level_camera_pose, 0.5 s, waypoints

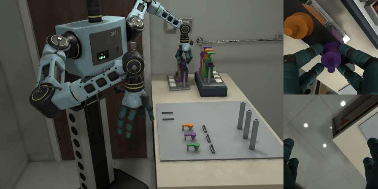R -39 472 767, 0 100 0, 63 0 78, 112, tips 19 -66 131, 19 66 131, -19 66 131, -19 -66 131. L 254 544 1634, 0 100 0, 69 0 -72, 22, tips 19 19 131, 19 -19 131, -19 -19 131, -19 19 131. Base. Camera 720, -2 43 90, 100 4 0
R490618442500600500563500578112t500500500i500500500m500500500r500500500 L563636658500600500569500428022t500500500i500500500m500500500r500500500 B500500500

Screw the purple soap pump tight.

L564636658500600500587500451021t500499500i500501500r500498500
